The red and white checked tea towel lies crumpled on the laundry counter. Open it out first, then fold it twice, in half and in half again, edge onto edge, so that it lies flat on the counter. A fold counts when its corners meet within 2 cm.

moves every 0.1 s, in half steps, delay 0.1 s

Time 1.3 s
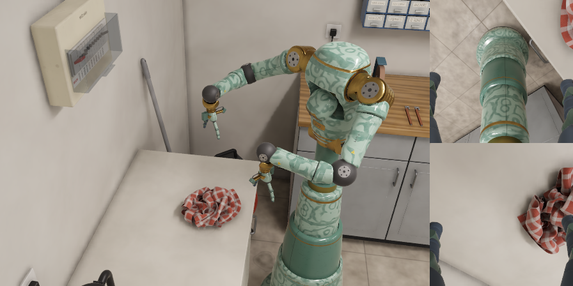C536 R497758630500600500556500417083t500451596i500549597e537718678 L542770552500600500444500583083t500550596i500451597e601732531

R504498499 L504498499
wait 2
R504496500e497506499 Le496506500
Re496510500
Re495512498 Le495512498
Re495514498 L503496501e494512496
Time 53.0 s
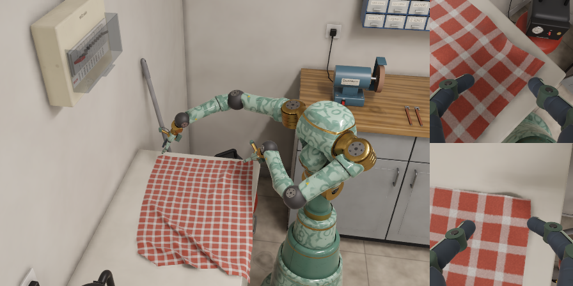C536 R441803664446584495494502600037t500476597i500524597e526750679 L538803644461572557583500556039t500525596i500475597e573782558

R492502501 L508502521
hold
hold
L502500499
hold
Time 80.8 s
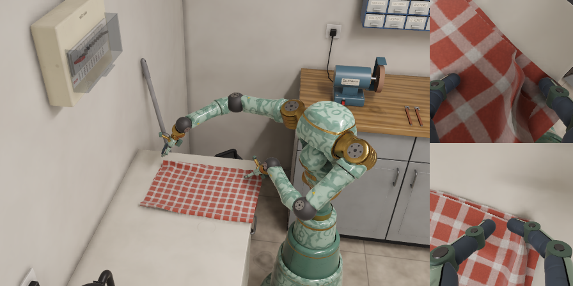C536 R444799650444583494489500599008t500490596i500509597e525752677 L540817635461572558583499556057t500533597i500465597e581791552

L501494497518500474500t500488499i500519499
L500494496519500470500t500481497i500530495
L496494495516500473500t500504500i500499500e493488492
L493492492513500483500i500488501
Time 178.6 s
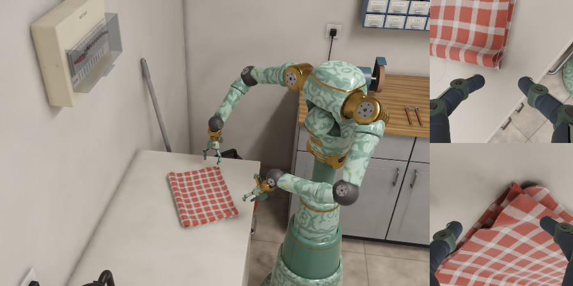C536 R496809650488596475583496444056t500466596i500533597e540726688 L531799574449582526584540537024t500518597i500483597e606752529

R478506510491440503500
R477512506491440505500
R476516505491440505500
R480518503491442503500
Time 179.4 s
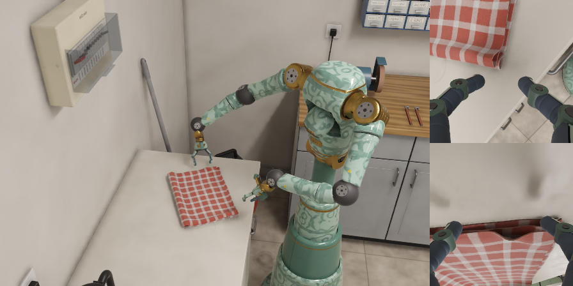C536 R486814652511591461597500525057t500466596i500533597e535740671 L531799574449582526584540537024t500518597i500483597e606752529

hold
hold
hold
R504496499t500495500i500505500 L516486486t500506500i500494500
R504492499 L532472471t500518500i500482500
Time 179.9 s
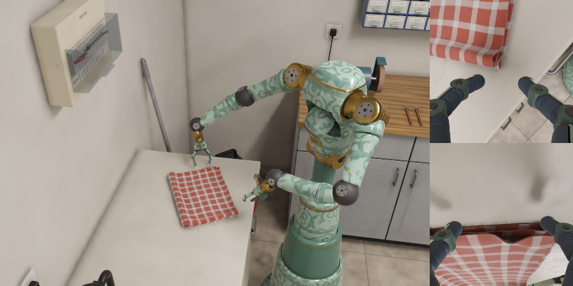C536 R486815653511591461596500527057t500466596i500533597e534741670 L531799574449582526584540537024t500518597i500483597e606752529

R504486499 L549456454t500522500i500478500
R504482499 L563444440
R504482499 L571436433e566446437
R504482500 L573434433e572436441
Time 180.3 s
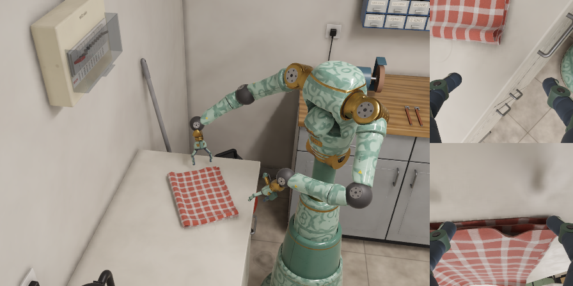C536 R486813652511591461596500527066t500461596i500538597e535739673 L539792567449582526584540537059t500536597i500466597e616746520

R503482501 L570436436
R502484499 L565440440i500499500
R502488499 L551454453
R502490499 L535470468
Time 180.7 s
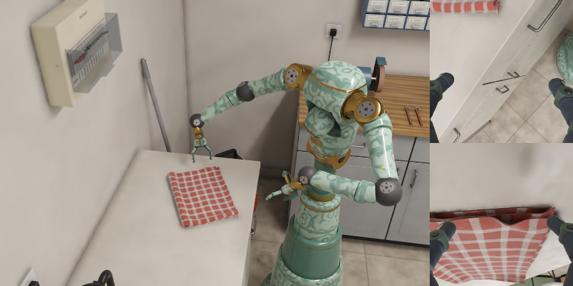C536 R486809652511591461596500527066t500461596i500538597e535737675 L555777551449582526584540537069t500541597i500460597e632732509

L518486485
L507494495
R503498501
hold
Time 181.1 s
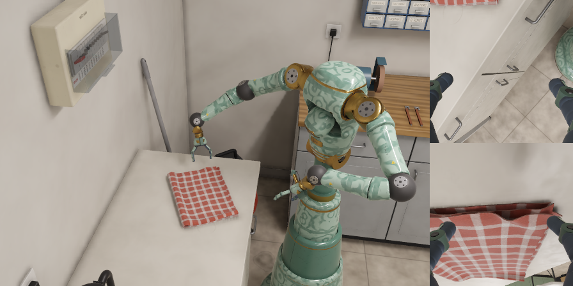C536 R486808652511591461596500527066t500461596i500538597e535737676 L560773546449582526584540537070t500541597i500460597e638728508

hold
hold
L503500501
R503498501 L503502501
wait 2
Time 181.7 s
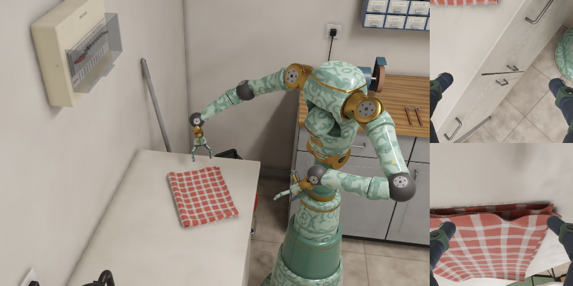C536 R486808653511591461596500527066t500461596i500538597e535736676 L560773546449582526584540537070t500541597i500460597e638728508

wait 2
L502502499
R503496501e499502503 L502506499e498510501
Re500504506 L503508501e499516503
Re501506508 L503510501e501518502
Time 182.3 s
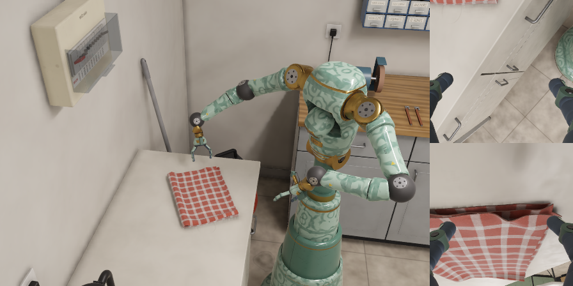C536 R486808653511591461596500527066t500461596i500538597e535737676 L560775546449582526584540537070t500541597i500460597e638729508

Re499506509 L503512501e500520500
Re500506511 L502516499e500524500
Re500506513 L502520499e501526502
Re500508513 L504524500e501528502
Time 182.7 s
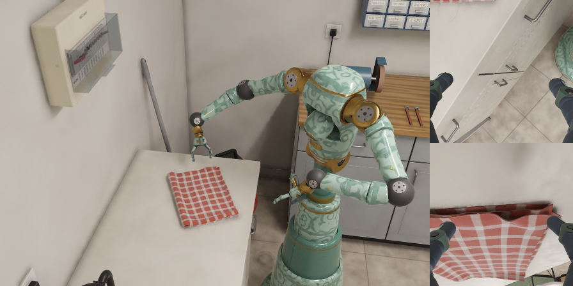C536 R486808653511591461596500527066t500461596i500538597e535738679 L560778546449582526584540537070t500541597i500460597e638733508

Re500508513 L503524501e501532502
Re501510515 L502526499e498534501
Re499510515 L502530499e498536501
R502496499e499510515 L504532500e500538500
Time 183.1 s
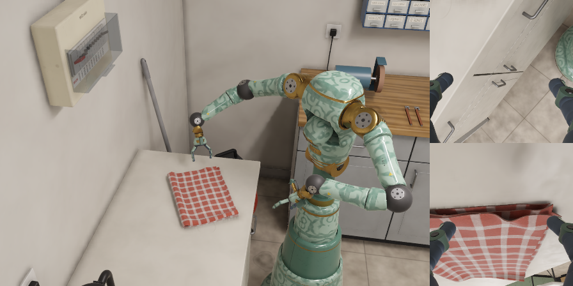C536 R486808653511591461596500527066t500461596i500538597e536739682 L560784546449582526584540537070t500541597i500460597e638740509

Re500510513 L504534500e501540502
Re500512513 L502536499e499542503
Re500512513 L503538501e498544501
Re500514513 L503540501e498546501
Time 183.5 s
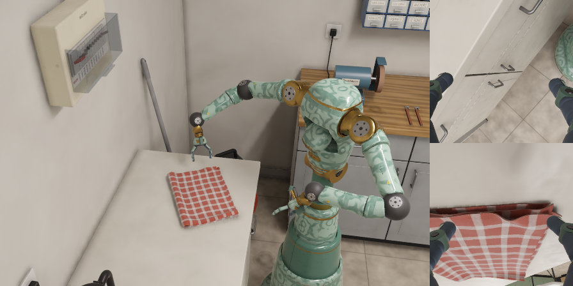C536 R486808653511591461596500527066t500461596i500538597e536741685 L560792546449582526584540537070t500541597i500460597e639748509

Re500512513 L502542499e498546501
Re500512511 L502542499e498548501
Re502514510 L503544501e501550502
Re501514508 L504544500e499548503
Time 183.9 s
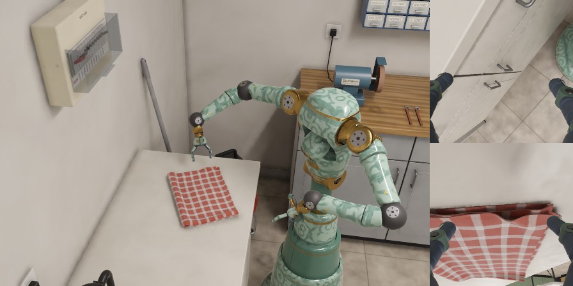C536 R486808653511592461596500527066t500461596i500538597e536744688 L560800546449582526584540537070t500541597i500460597e639758509

Re501512508 L504544499e498546501
Re500514506 L502546499e498548501
Re502514506 L502546499e499550503
Re502514506 L503544501e499548503
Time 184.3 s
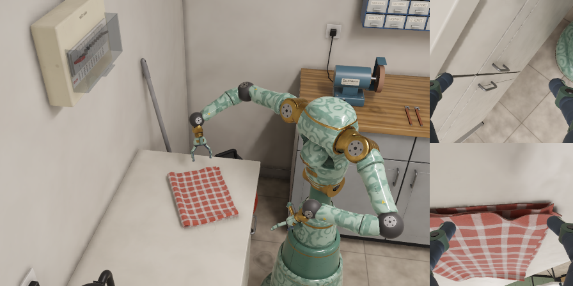C536 R486808653511592461596500527066t500461596i500538597e536746690 L560812546449582526584540537070t500541597i500460597e639769509

Re501514504 L504540500e498544501
Re501514504 L504540499e498544501
Re503514503 L502542499e498546501
Re503516501 L502540499e498546501
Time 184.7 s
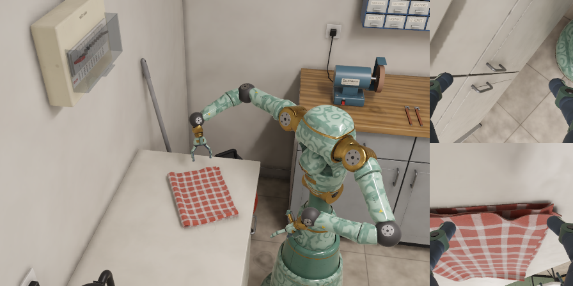C536 R486808653511591461596500527066t500461596i500538597e537748691 L560821546449582526584540537070t500541597i500460597e639779510

Re503516501 L502540499e498546501
Re503516501 L503538501e497544499
Re504518500 L503538501e497544499
Re504520500 L502536499e497544499
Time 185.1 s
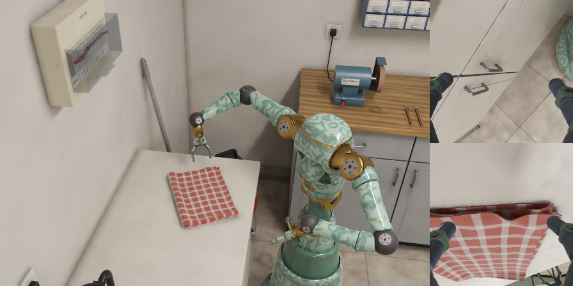C536 R486808653511591461596500527066t500461596i500538597e538751691 L560830547449582526584540537070t500541597i500460597e639789510

Re504520499 L502536499e497544499
Re504520499 L504534500e497544499
Re504522499 L504532499e499542498
Re502520499 L502530499e497538499
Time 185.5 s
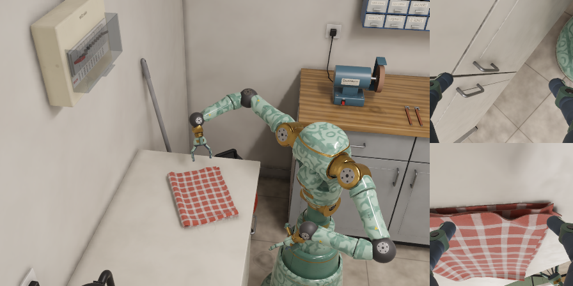C536 R486808653511591461596500527066t500461596i500538597e539755691 L560837546449582526584540537070t500541597i500460597e639798509

Re501516497 L503528501e498532501
Re501516497 L503524501e498530501
Re499516498 L502522499e498528501
Re499514498 L502520499e498524501
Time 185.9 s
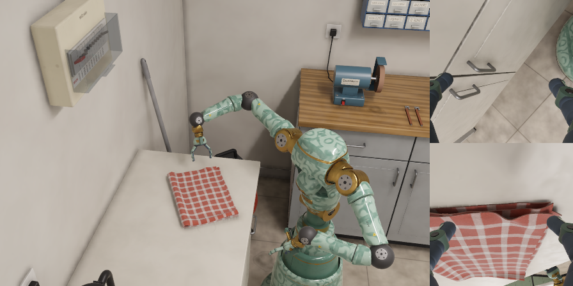C536 R486808653511591461596500527066t500461596i500538597e540758691 L560844546449582526584540537070t500541597i500460597e639805509

R503500501 L503516501e498520501
L503514501e499518503
R504500499 L502510499e499516503
R504500499 L502508499e499512503
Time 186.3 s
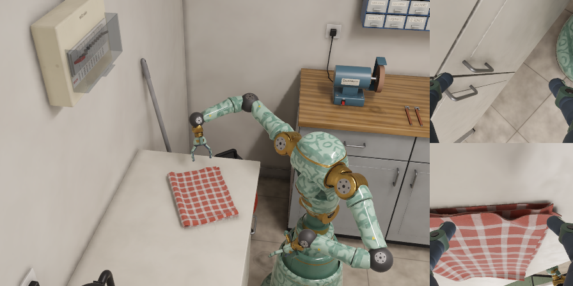C536 R486808653511591461596500527066t500461596i500538597e540760691 L560847546449582526584540537070t500541597i500460597e639810509

Le498508501
hold
L502500499
hold
hold
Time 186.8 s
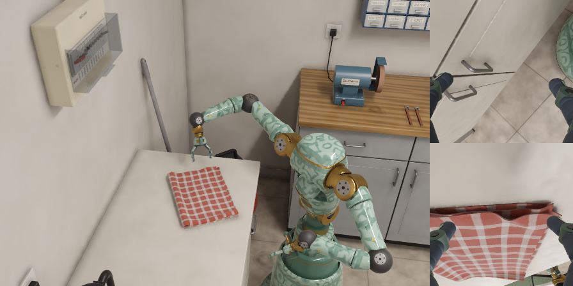C536 R486808653511591461596500527066t500461596i500538597e540761691 L560848546449582526584540537070t500541597i500460597e639812509

R488502496500498500500
R471504491
R467506491e467546486
R471506496e473530484
